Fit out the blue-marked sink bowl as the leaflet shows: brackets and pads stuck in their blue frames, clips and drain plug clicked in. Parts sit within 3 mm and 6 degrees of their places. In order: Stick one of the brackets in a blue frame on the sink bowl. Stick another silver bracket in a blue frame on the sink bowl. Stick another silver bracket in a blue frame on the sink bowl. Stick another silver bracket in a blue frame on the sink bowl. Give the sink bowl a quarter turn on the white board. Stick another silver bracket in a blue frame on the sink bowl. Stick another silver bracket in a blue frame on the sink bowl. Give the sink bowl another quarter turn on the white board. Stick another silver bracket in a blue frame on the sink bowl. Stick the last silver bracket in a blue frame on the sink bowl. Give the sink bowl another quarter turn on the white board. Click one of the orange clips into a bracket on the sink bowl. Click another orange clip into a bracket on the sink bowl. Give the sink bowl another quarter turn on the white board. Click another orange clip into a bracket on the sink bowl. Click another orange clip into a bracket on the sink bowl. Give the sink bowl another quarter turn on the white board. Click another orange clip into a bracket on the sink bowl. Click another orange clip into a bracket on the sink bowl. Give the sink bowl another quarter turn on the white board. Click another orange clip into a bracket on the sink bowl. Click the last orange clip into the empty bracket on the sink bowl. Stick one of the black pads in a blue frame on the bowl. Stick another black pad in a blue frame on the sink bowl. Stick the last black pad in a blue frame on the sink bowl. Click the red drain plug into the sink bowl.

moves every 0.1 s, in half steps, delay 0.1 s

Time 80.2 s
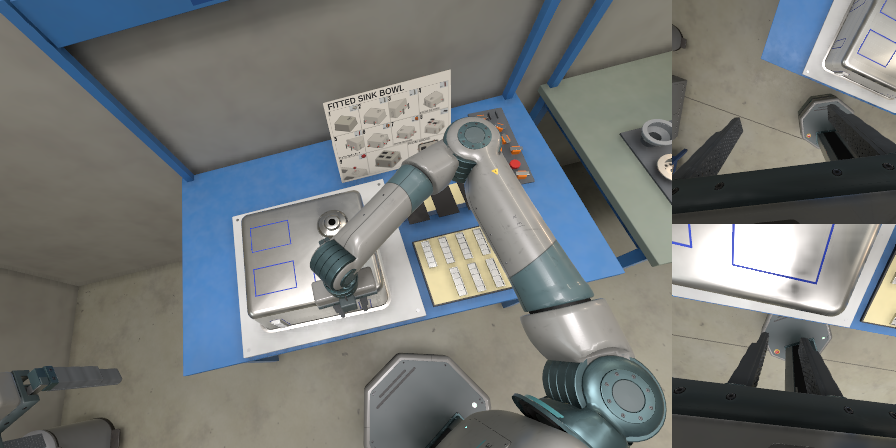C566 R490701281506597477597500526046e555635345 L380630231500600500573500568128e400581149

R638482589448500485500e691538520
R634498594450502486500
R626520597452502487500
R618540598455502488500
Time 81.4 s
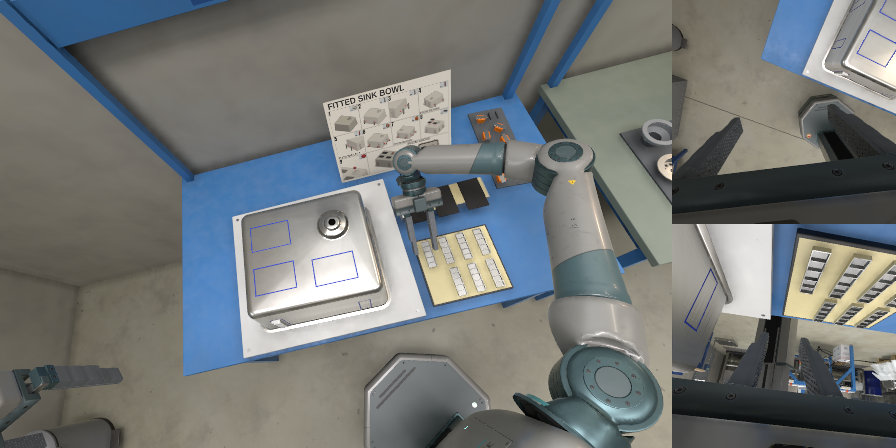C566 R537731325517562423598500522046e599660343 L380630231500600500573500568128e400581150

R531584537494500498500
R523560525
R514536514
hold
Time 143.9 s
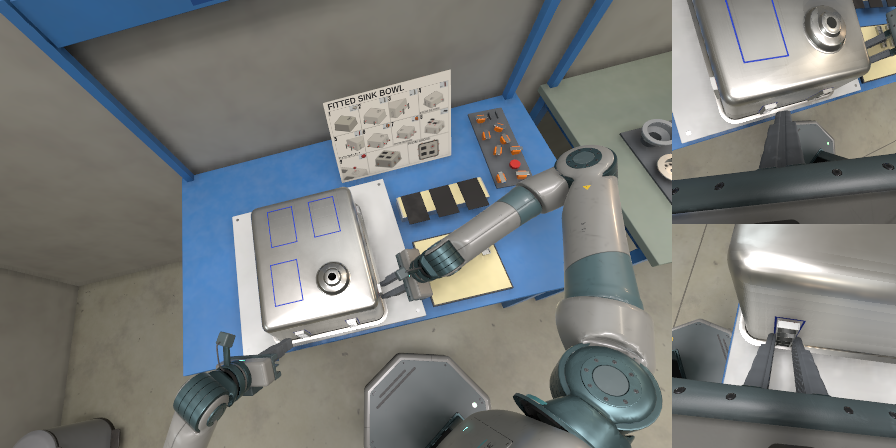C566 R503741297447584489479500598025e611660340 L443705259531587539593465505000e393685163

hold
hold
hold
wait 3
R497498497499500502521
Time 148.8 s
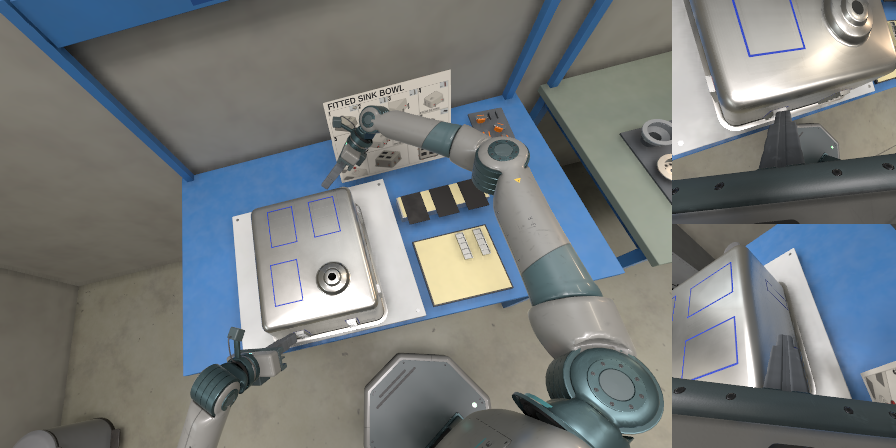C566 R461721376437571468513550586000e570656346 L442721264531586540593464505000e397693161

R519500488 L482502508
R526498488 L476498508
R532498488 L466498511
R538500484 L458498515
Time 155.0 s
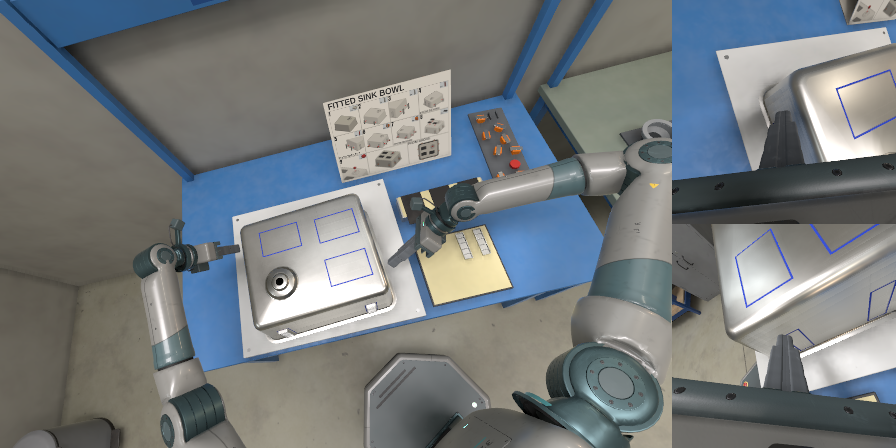C566 R514721313443575468523552582012e634647331 L394713324528587540595469501000e406669219

R581524528477524453540 L523414413510532519500
R589532530474528448518 L543418399513540524500
R593534532475530446500 L561426390513546528500
R595534532476532444500 L575442387514550531500
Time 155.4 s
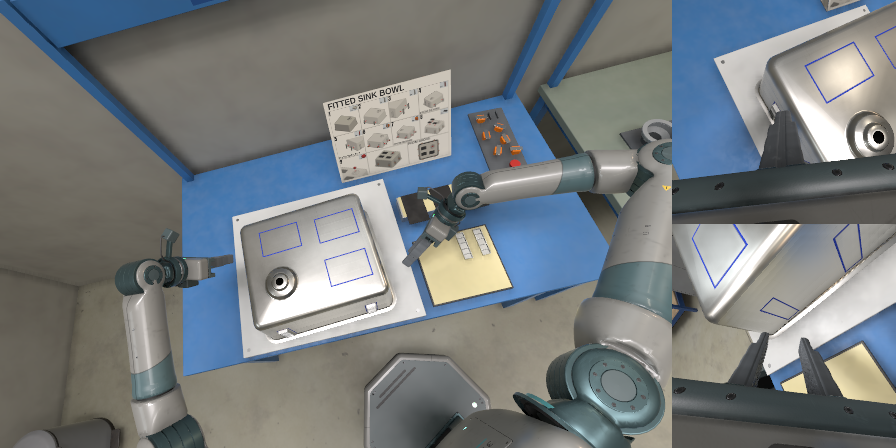C566 R526726318457583464546554571046e636646330 L399702310524588541597482482000e397670203

R595534532476534444500e488490509 L582456385516554533500
R594536534477534445500e486492510 L588478387517554536500
R594536534478534443500e481498512 L590496388517554536500
R595536532478532443500e476504515 L594512389517552536500
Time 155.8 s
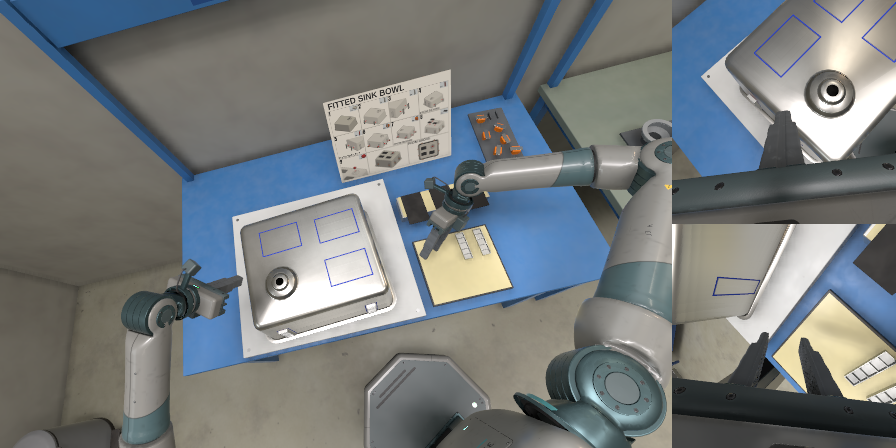C566 R542732324476588459573544552046e635644330 L412697293518588543589505454000e392673187

R595536532479532441500 L595524390517550536500
R595536532481532440500 L595530390515546535500
R595536532483530441500 L595534392514542533500
R589534530486526446500 L587530402512534526500
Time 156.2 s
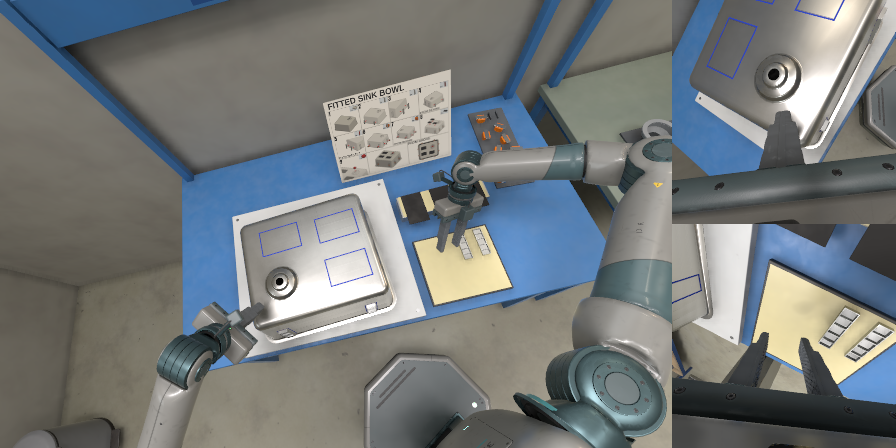C566 R557738330497587451592522533046e632646333 L427701275511587547571527435000e390677172

R581532528489522454500 L576526415508524518500
R566524522493516466500 L556518433504516512500
R551518517496510475500 L541514451502510507500
R533510510 L524508470
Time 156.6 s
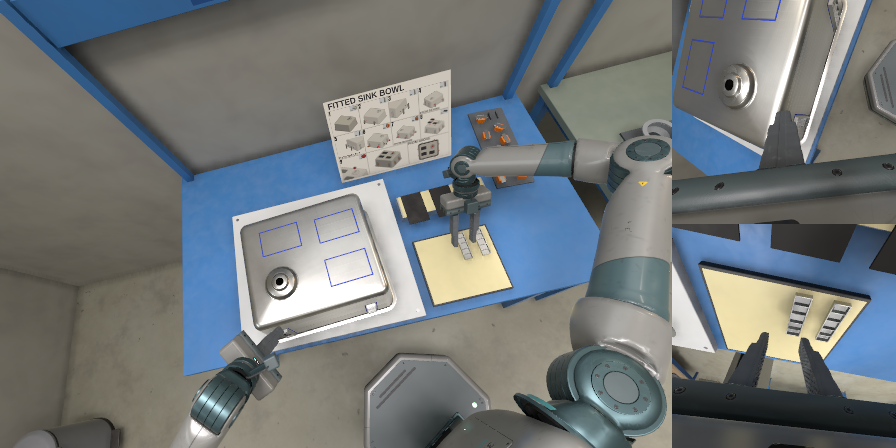C566 R569743334511583445598502521046e629647334 L438705263508586550560536428000e390679164

L512504483
hold
hold
hold
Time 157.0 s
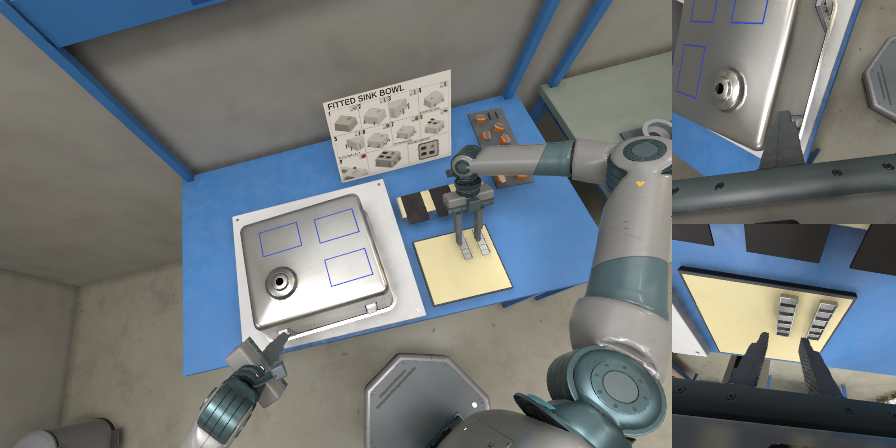C566 R571743335512583445598500521046e628648334 L439705262508586550560536428000e391680163

R500516494
R499534491
R500548487
R500550487502500501500
R500542489
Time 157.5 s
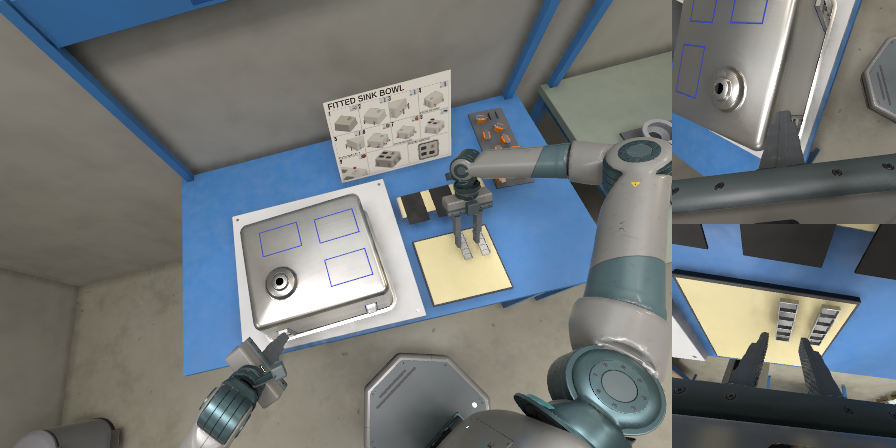C566 R571749334512583445598500521046e627650335 L439705262508586550560535428000e390680163

R501530492
R499516496
R499506497502500501460e492498504
R499502497500500500460e492498504
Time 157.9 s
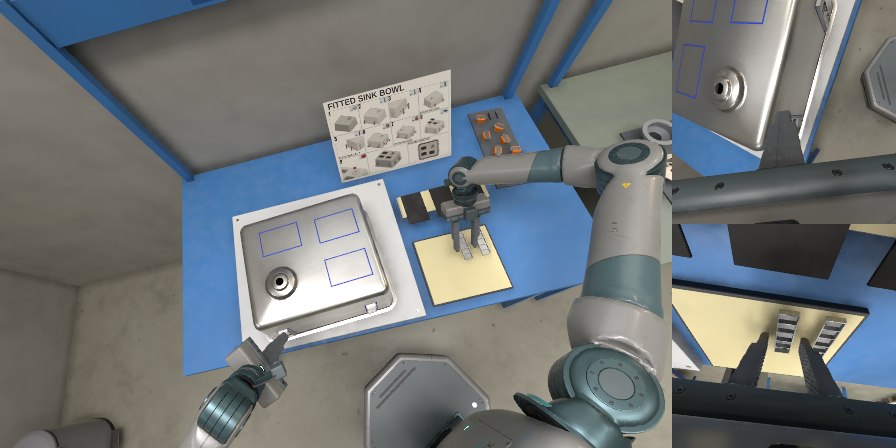C566 R571754333512583446598500521045e626651335 L439705262508586550559535428000e390680163

R501498498500500500469e492494505
Re495502502
hold
hold
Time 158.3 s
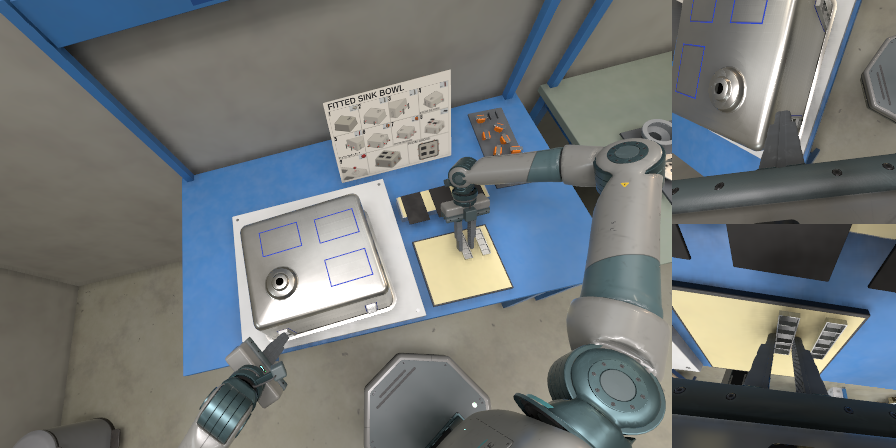C566 R571754333512583446598500521025e625651335 L439705262508586549560535428000e390680163

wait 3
R499498497
hold
hold
R494488498500496506500
R489478500502492513500
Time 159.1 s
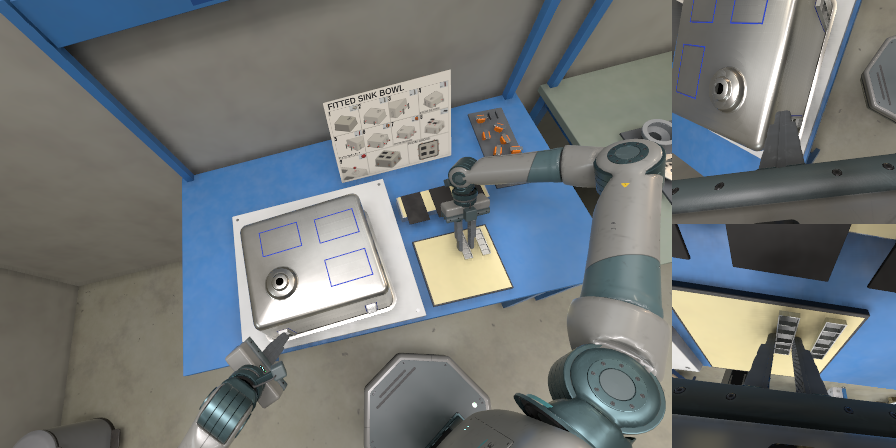C566 R570754333511583446597501522025e625651335 L439705262508586549559535428000e391680163

R481470506503486522500
R475468510506482530500
R463468514507476539500
R453466517510470548500
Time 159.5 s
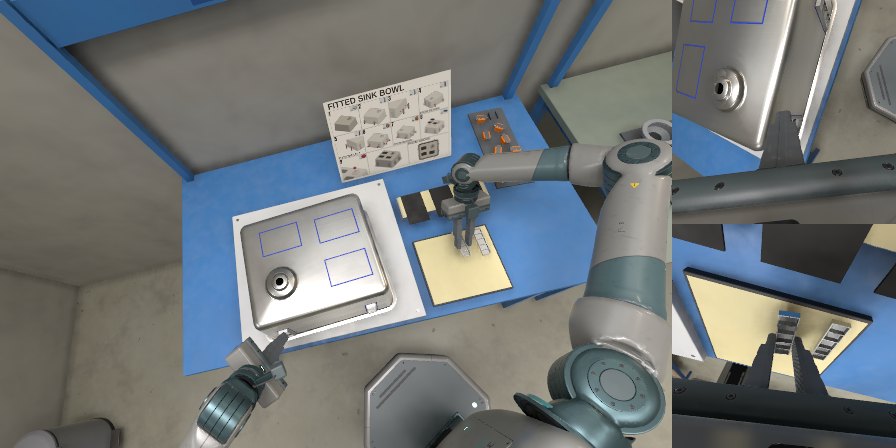C566 R567750335504586449594514531025e629649334 L439705262508586550559535428000e391680163

R446466521512466553500
R441466521514464554500
R437466520516462555500
R434468518521462554500
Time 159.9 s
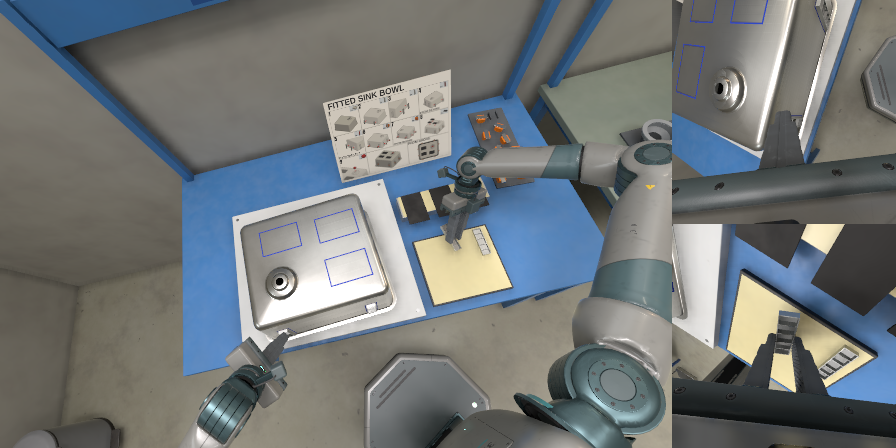C566 R558744338488588454578537550025e633648332 L439705262508586550560535428000e391680163

R432470518523462555500
R429470519525462554500
R427468518525462554500
R426470516528462553500e503496499
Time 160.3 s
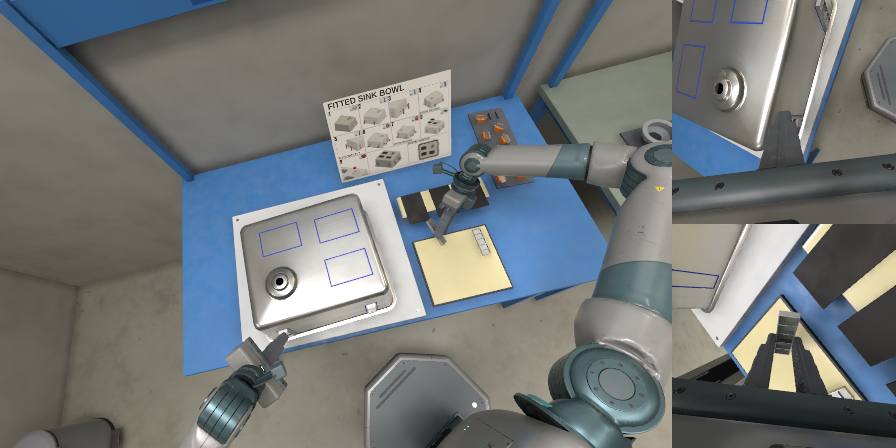C566 R546740342470587461551549571025e635648330 L439705262508586550560535428000e391680163

R426470516528462551500
R424472515530464551500
R424472515533464550500
R423474512535466551500
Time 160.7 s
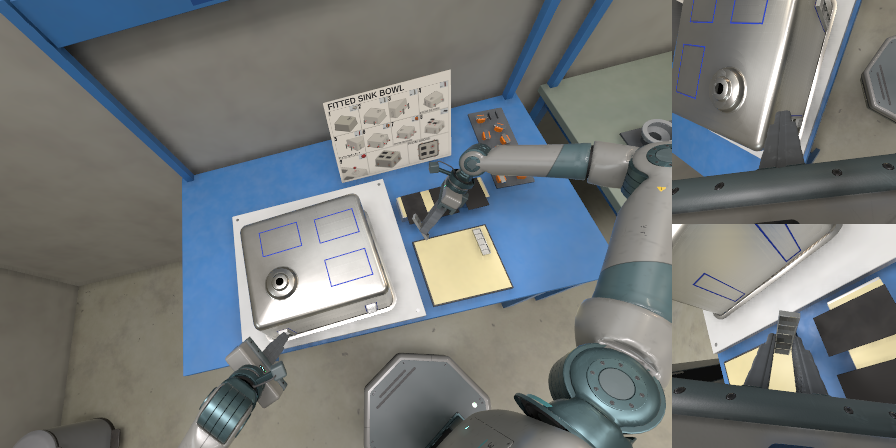C566 R534736345454582466520547586025e635648330 L439705262509586550559535428000e391680163

R423474512537466550500
R423476512537468550500
R422476514540470549500
R424480515540472549500
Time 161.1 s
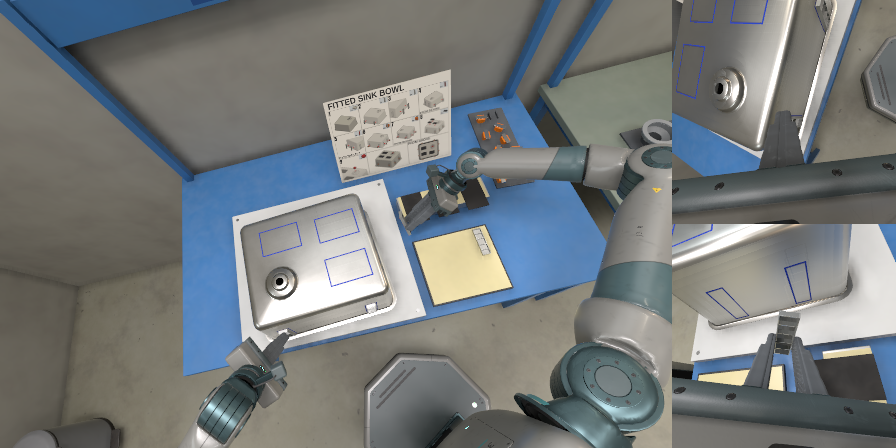C566 R520732347436572473489526596025e634650331 L439705262508586549559535428000e391680163

R431484515540476542500
R437488515536482536500e479520510
R448490515528488527500
R459494513520492520500
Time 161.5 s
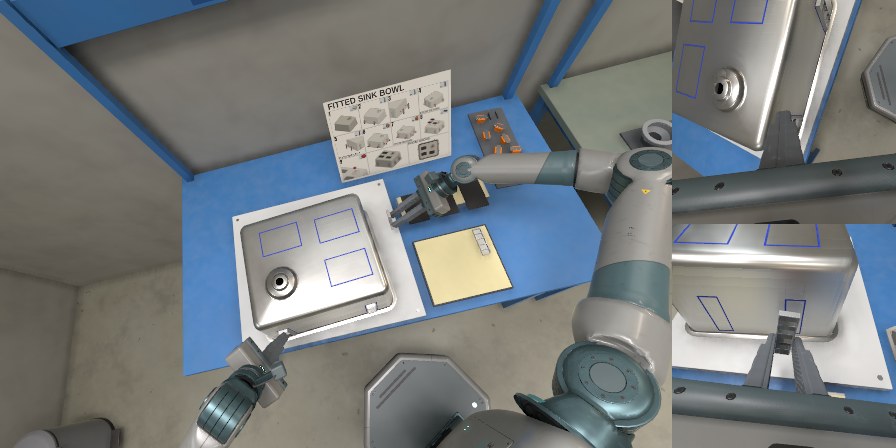C566 R510730350425563478475504597025e631653332 L439705262508586549560535428000e391680163

R474494508
R486496503
hold
R499498497
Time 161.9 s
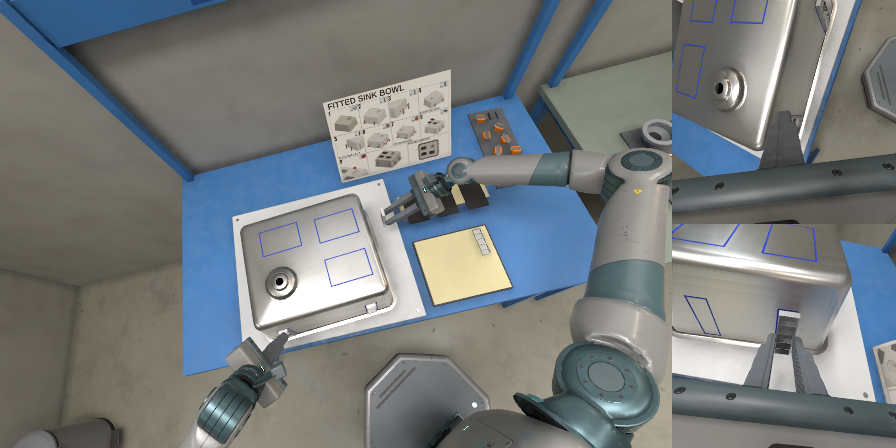C566 R507730351423561479474500597025e630655332 L439705262508586550559535428000e390680163

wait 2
R488514493500498500500
R474532490
R462548488
R458554487
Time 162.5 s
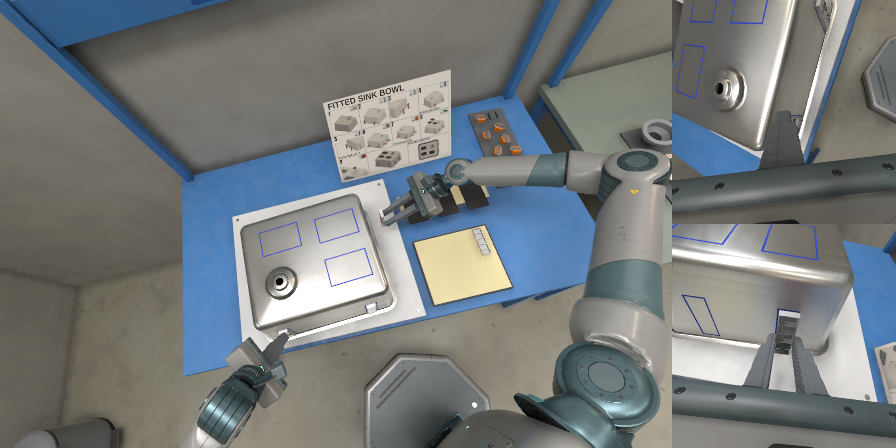C566 R504734351423560478473500596025e626658334 L439705262508586550560535428000e390680163

R462548486503500499500
R468536488
R478520490
R486510493
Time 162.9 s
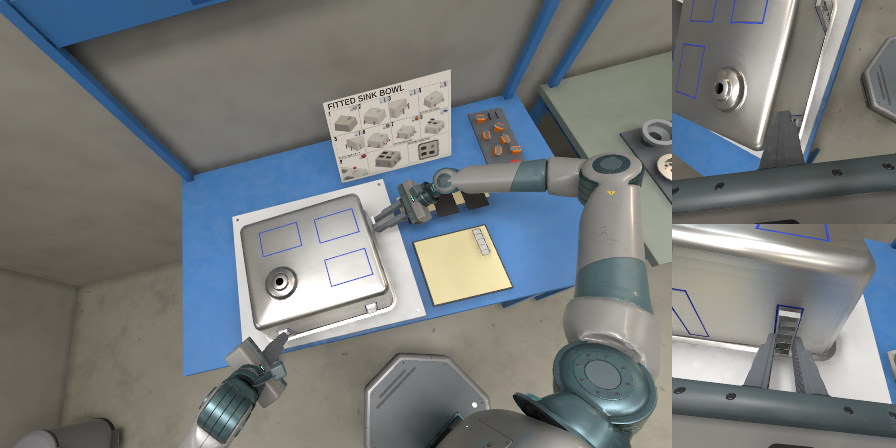C566 R498741349424561479473500596025e621662335 L439705262509586549559535428000e390680163

R488504493
R489500494
R491498495499500502500
hold
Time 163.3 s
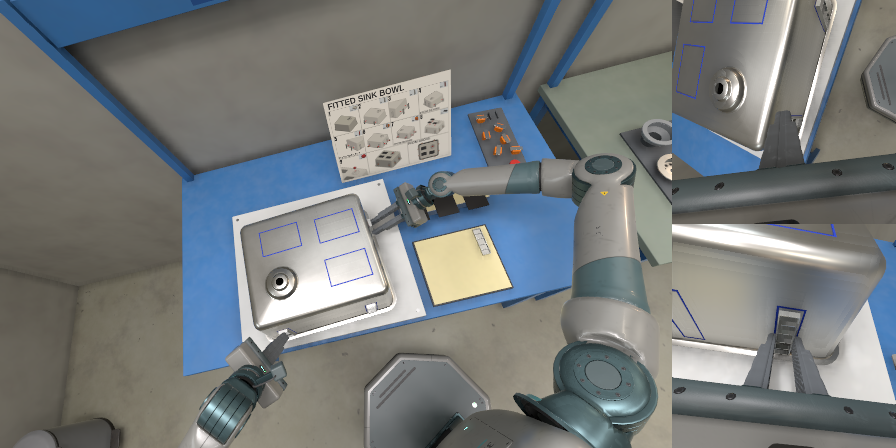C566 R497742348424561479473500596025e620663336 L439705262508586550559535428000e391680163

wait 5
R495498496500500500521
hold
hold
hold
hold
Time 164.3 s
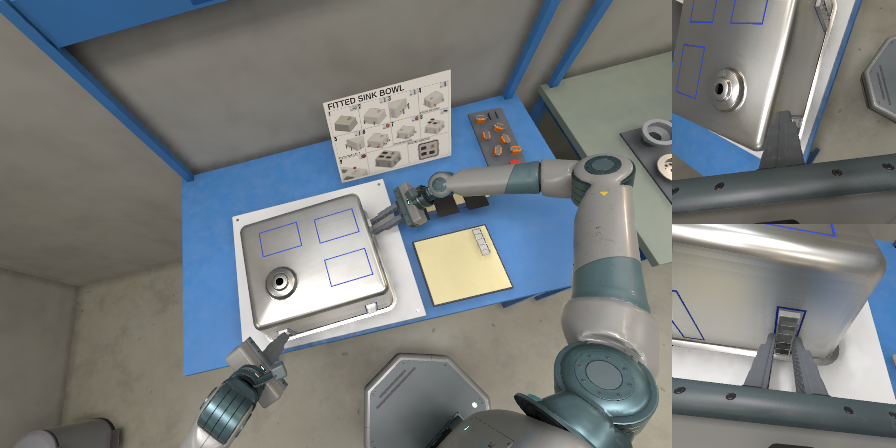C566 R496742348424561479473500596046e619663336 L439705262508586550560535428000e391680163

R499498497
R499496497
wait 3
R513490498497500497500
R529484502494500494500e511480500
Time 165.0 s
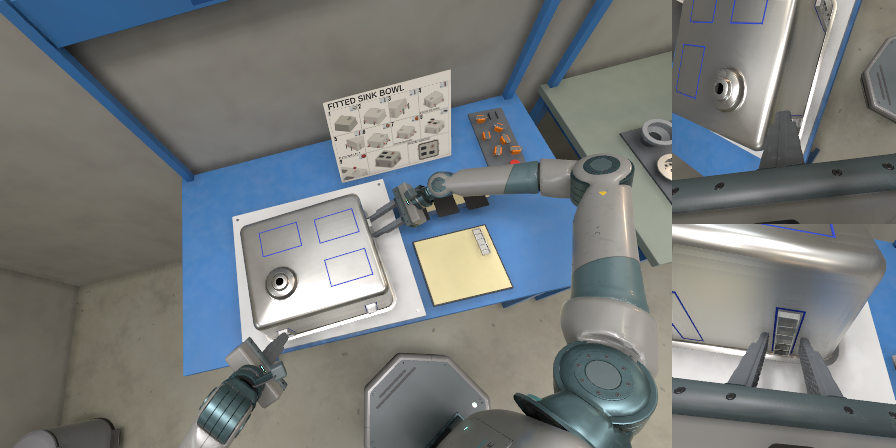C566 R496742349423561479473500596046e620663336 L439705262508586550560535428000e390680163

R550476503486504486500e517466500
R561472503476506478500
R572470501467510467500
R578472501460514458500
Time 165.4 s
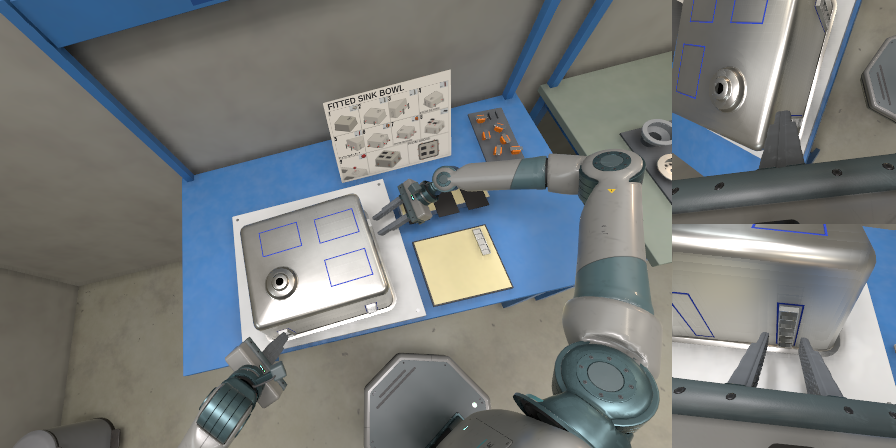C566 R505738349430566474477514596046e623656336 L439705262508586550559535428000e391680163

R582474498458518453500
R586478497456522450500
R587480495459524449500
R589484494460524447500
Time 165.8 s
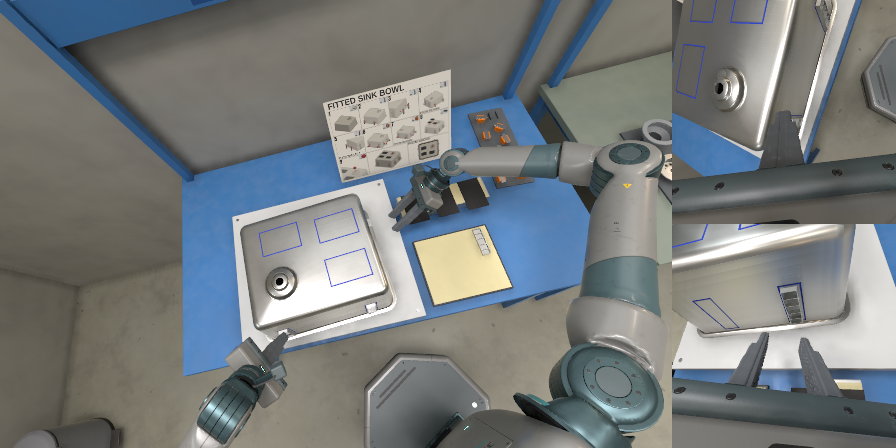C566 R519735349445575464495540591046e625651335 L439705262508586550560535428000e391680163

R590488492460526445500e491474507
R593492491463526444500
R591494489466528443500
R593498489466528443500
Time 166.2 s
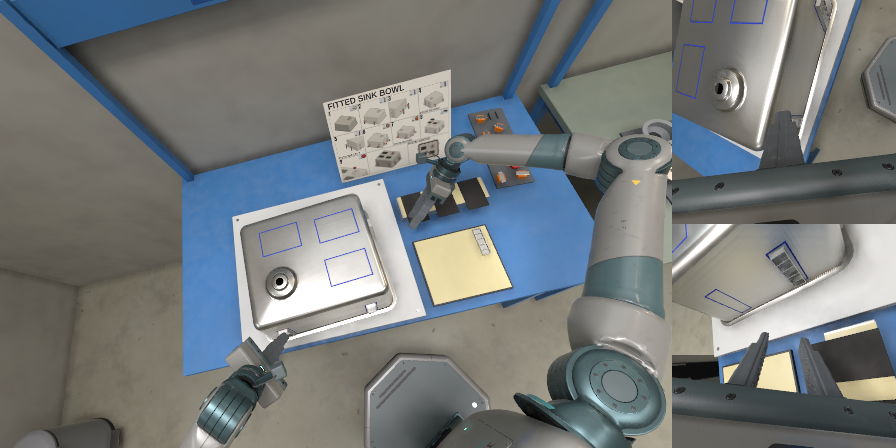C566 R532733348460580455519555581046e625647336 L439705262508586550559535428000e390680163

R594502487466530443500
R592504487467530443500
R590506486468528442500
R588510485470528442500
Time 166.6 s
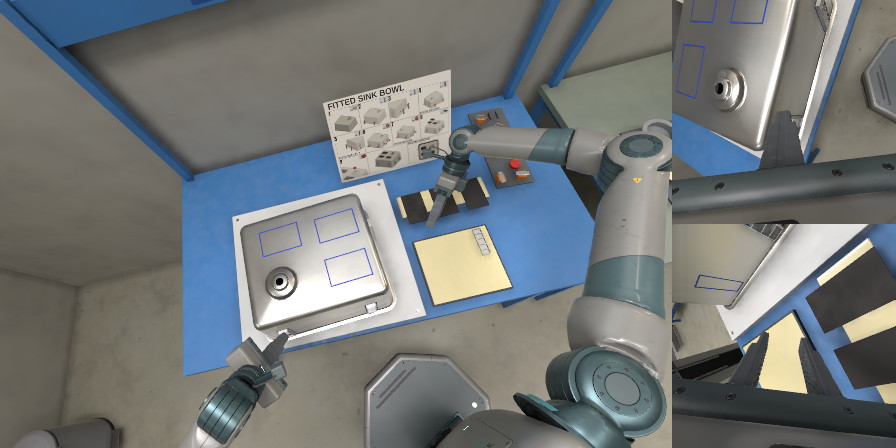C566 R547734347477580445550558564046e625646336 L439705262508586550559535428000e390680163

R586512485471528440500e469502514
R586516485473528441500
R583516483475526440500
R583518483476526438500
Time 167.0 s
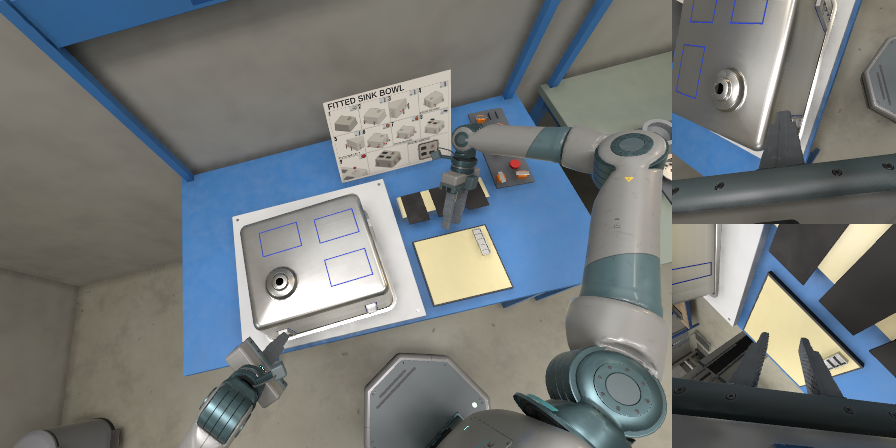C566 R561736345493575435576546545046e621647338 L439705262508586550559535428000e391680163

R582520481478524437500
R580522480480522437500
R575520481483518443500
R569520480487514448500
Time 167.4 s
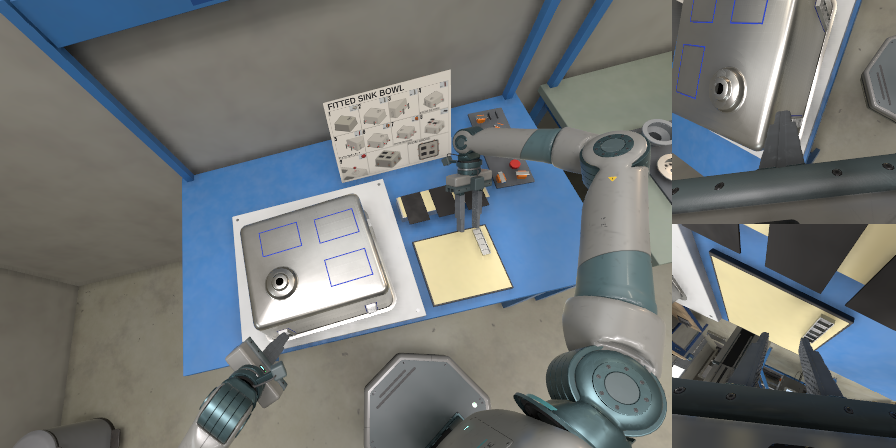C566 R576741342509565424595518527046e617650339 L439705262508586549559535428000e390680163

R557516483493510461500
R546512485495506473500e486506503
R530506488499502485500
R515502493
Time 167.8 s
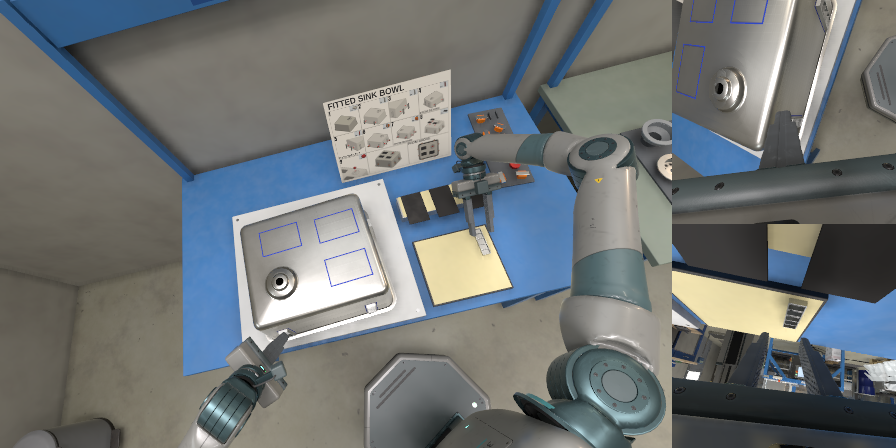C566 R584743340517559421598501522046e615651340 L439705262508586550559535428000e391680163

hold
hold
R501498498500500500500
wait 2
R501514492
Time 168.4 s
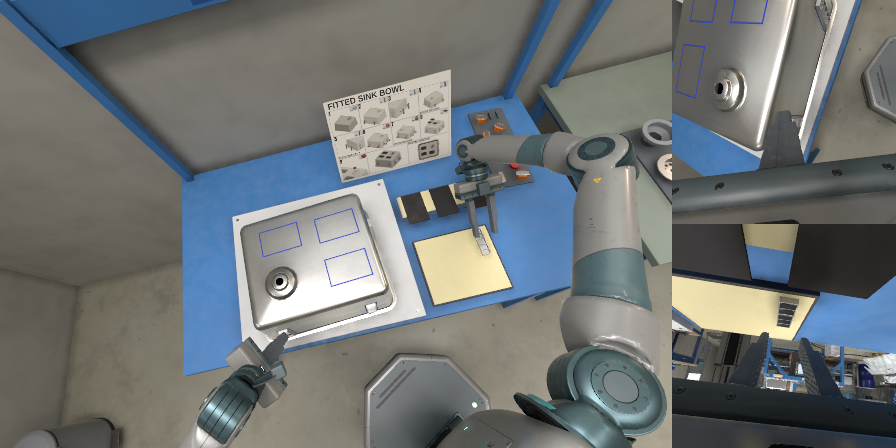C566 R585743340518559421598500522046e615651340 L439705262508586549560535428000e391680163

R501530485
R501544479498502499500
R501546479
R500540483
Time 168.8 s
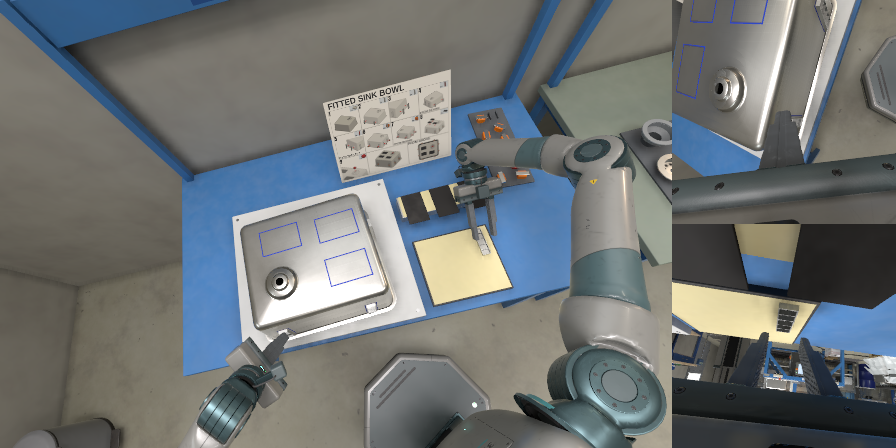C566 R585749338518558421598500522046e613654340 L439705262508586550560535428000e391680163

R500528489
R500516494
R499506496502500501460
R501500496502500501460
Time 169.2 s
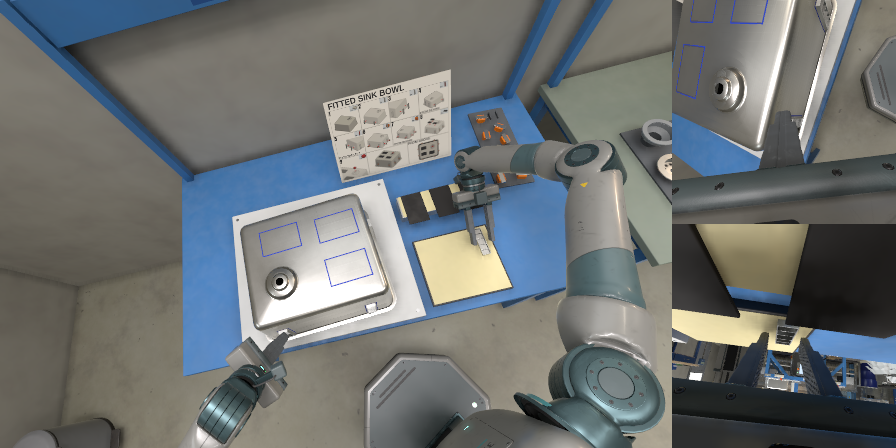C566 R585753336517558421598500521046e612657340 L439705262508586550559535428000e391680163

R501498498502500501463
hold
R499498497500500500500
hold
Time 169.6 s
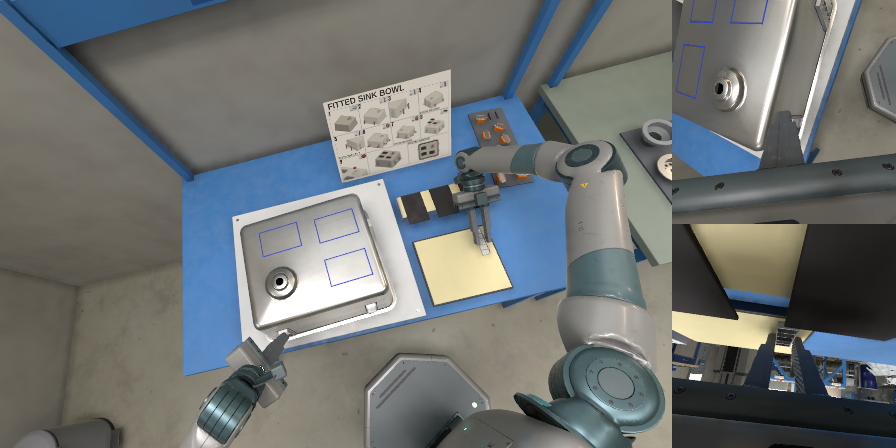C566 R585754337517559421598500521025e613657340 L439705262508586550559535428000e391680163

hold
hold
R495484496502498505500
R488472493506494513500
R474462490511490523500
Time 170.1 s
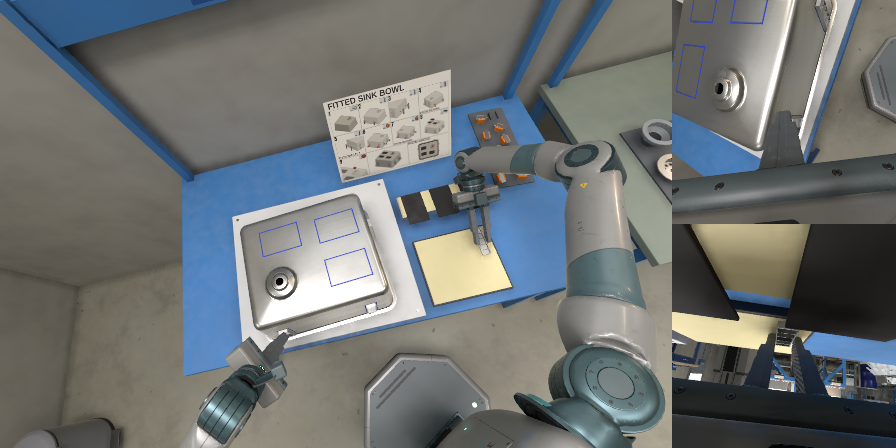C566 R584752336517560422597502522025e614655340 L439705262509587549560535428000e391680163

R462458488516484533500
R446456485520478544500
R437456481525472549500e551460482
R425458477527466555500
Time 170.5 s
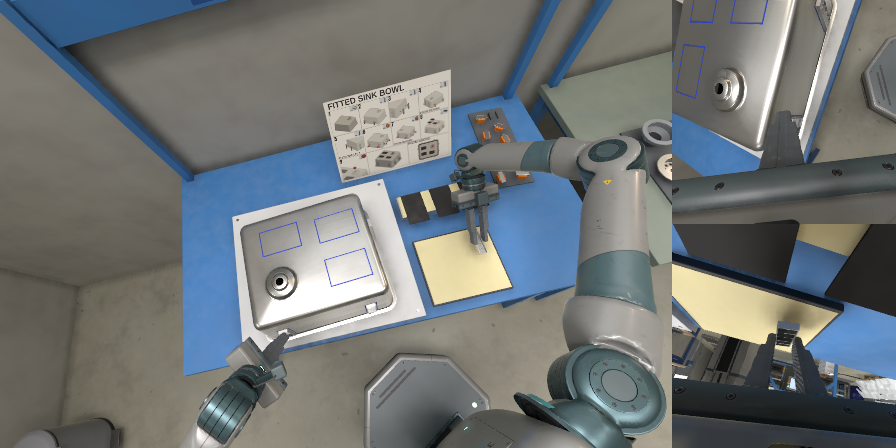C566 R578747335512569429593517532025e623649337 L439705262509586550559535428000e391680163

R420460475528462557500
R416462474528460557500
R417464472529458555500
R415466471530456553500
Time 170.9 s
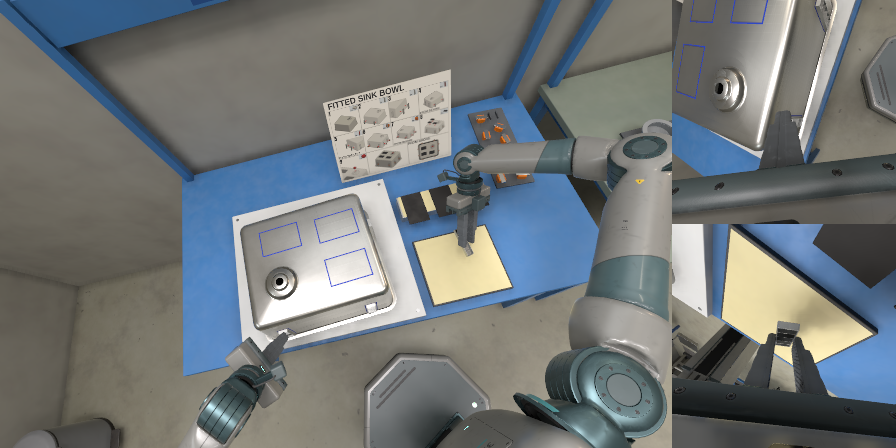C566 R565741331503582443575536555025e630645333 L439705262509586550560535428000e390680163

R415468471530456553500
R414470469532456552500
R414470469532454552500
R414472469532454552500
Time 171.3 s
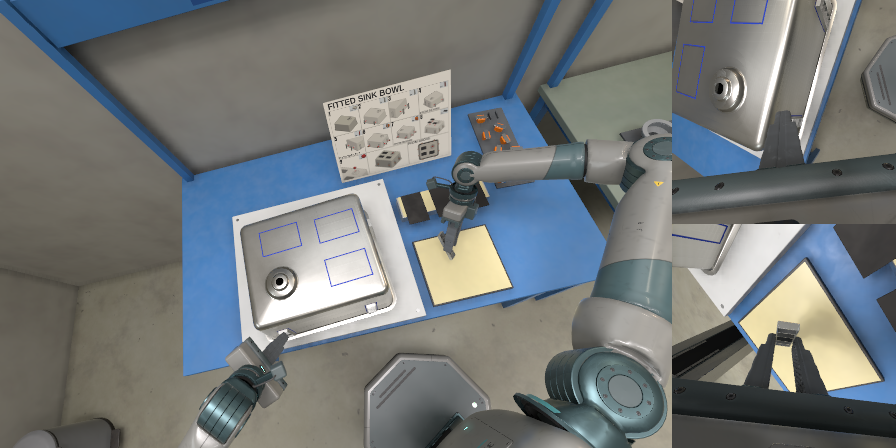C566 R551736327490590457546543578025e634644331 L439705262509586549560535428000e390680163

R414472467532454552500e508492496
R414474467535456551500
R414474467537456552500
R414474467537456550500
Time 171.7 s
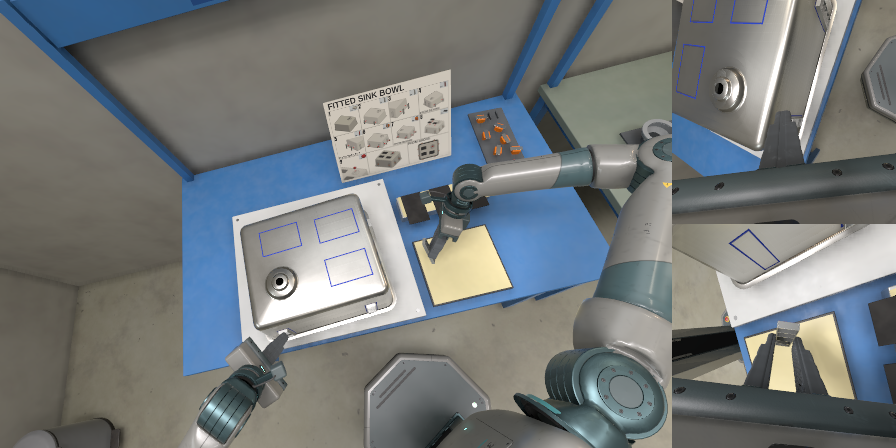C566 R537732322474592470512534593025e635643331 L439705262509586549559535428000e391680163

R416474467538458548500
R421476471538462542500
R428478476534468536500
R439480480526476527500
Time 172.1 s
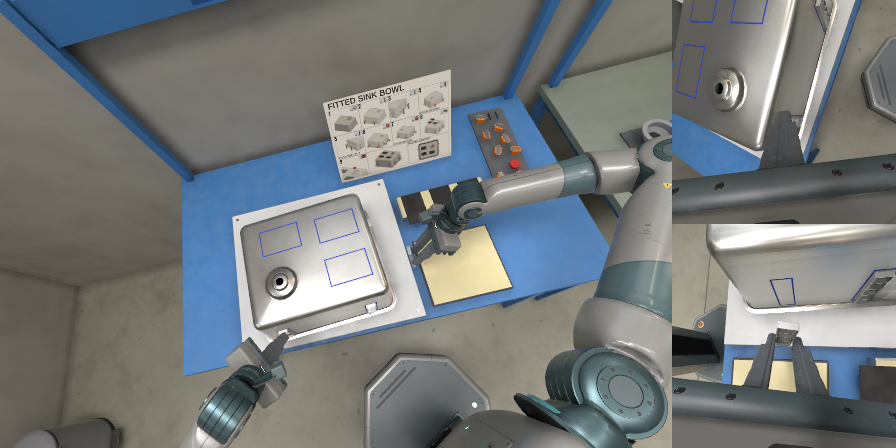C566 R524728318457588481483513598025e634644331 L439705262508586549559535428000e391680163

R451484482518484519500
R468488488511492510500
hold
hold
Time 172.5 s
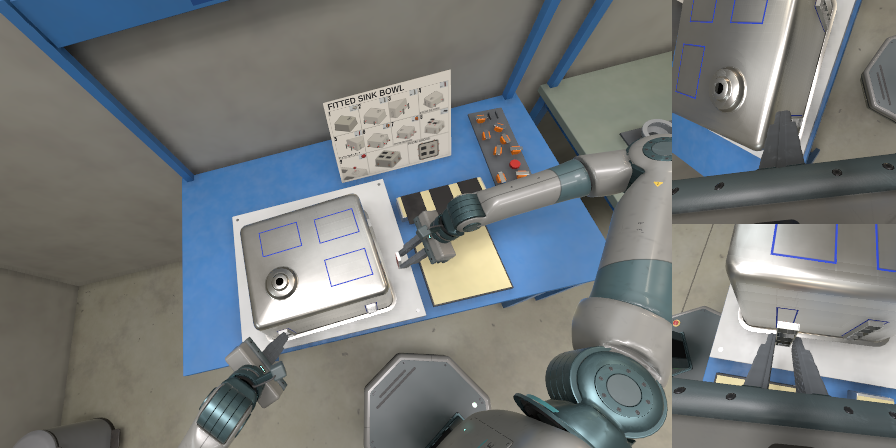C566 R516726315449585486474501597025e631644333 L439705262509586550560535428000e391680163

hold
hold
R491520495502500501500
R480542491
R471562487e448522526
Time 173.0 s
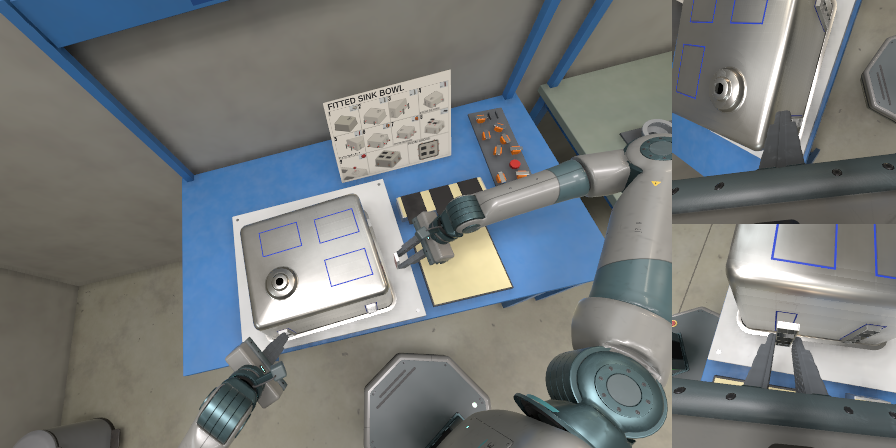C566 R515728315449585486474500596025e629646334 L439705262508586550559536428000e391680163

R466568488
R468560488499500502500
R474546489
R482528491
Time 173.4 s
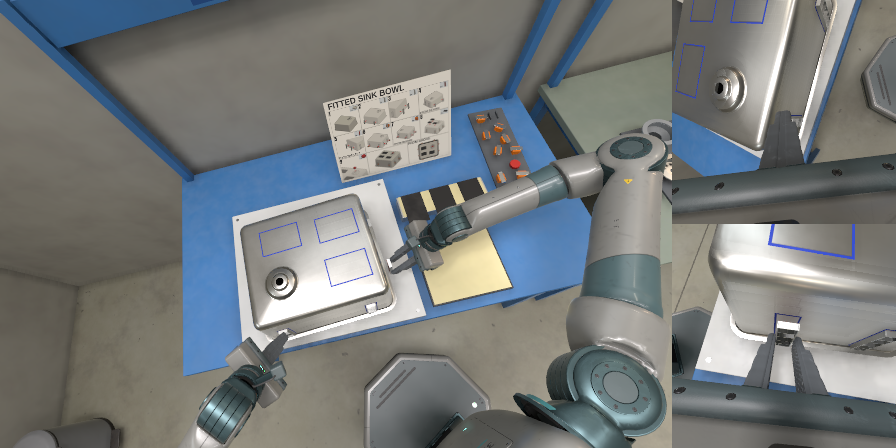C566 R509739314448585486474500596025e621650337 L439705262509586549560535428000e391680163

R488512491
R491504495
R491500495
R492500497
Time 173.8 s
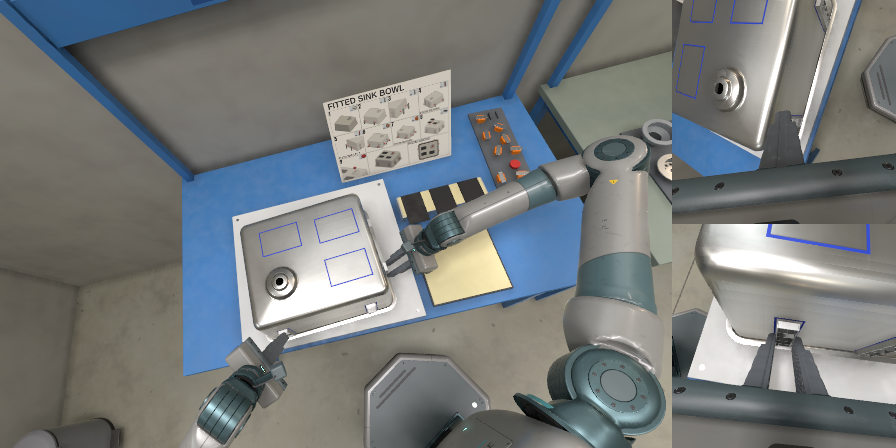C566 R507741313448584486474500596025e619651338 L439705262508586550559535428000e391680163

hold
R497500497501500503500
hold
hold
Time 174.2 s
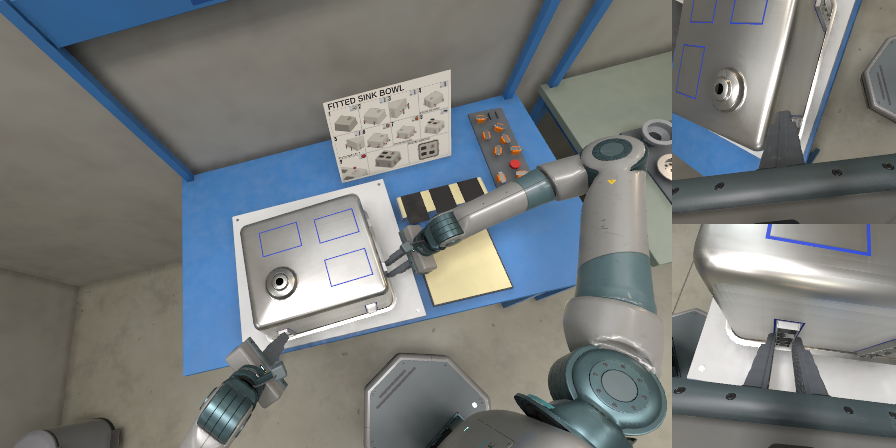C566 R507741313448584486474500596025e619651338 L439705262508586550559535428000e391680163

hold
hold
R497500497500500500521
hold
hold
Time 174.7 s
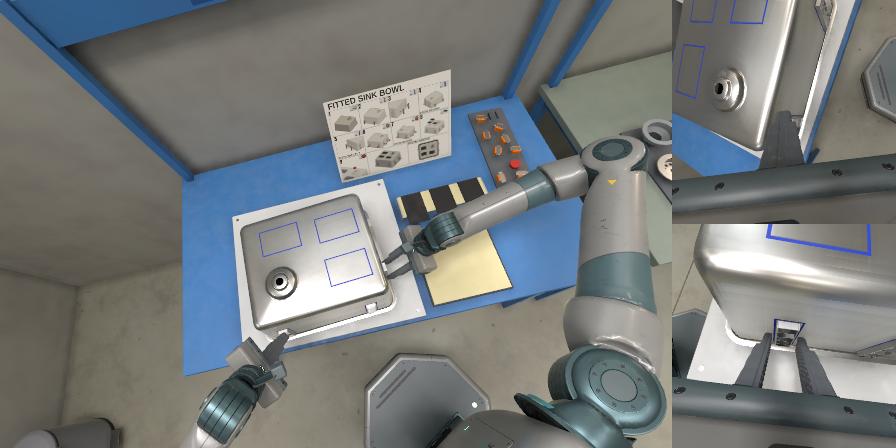C566 R507741313448584486474500596046e619651338 L439705262508586550560535428000e391680163

hold
R499496497
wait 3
R509486503
R519472511501502498500
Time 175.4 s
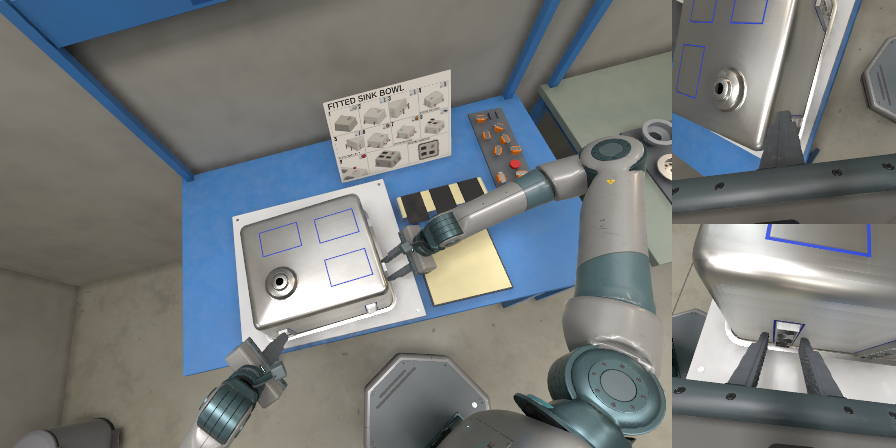C566 R507741313448584486473500596046e619651338 L439705262509586550560535428000e391680163

R527448525498504495500
R526426535495508492500
R518402551492512486500
R506384566490516481500
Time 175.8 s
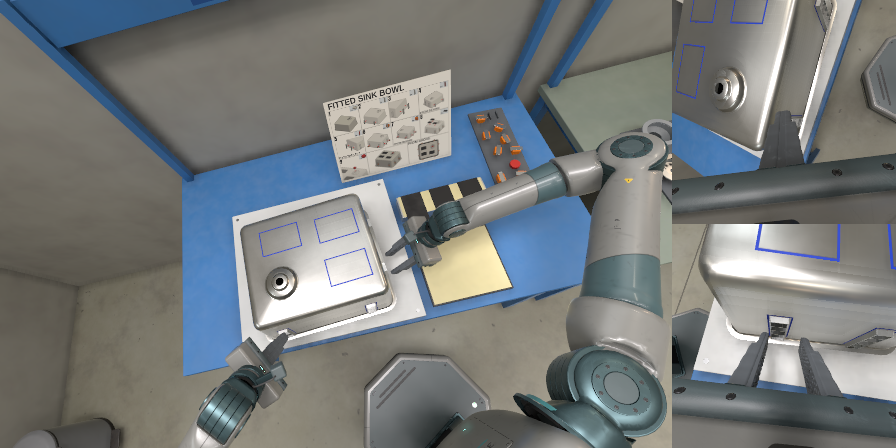C566 R511731318451586486477503597046e624646336 L439705262508586550559536428000e391680163

R493374578487522476500e474440514 Le500502500
R479372588484528473460
R461382596482534468460
R446396602481540465460
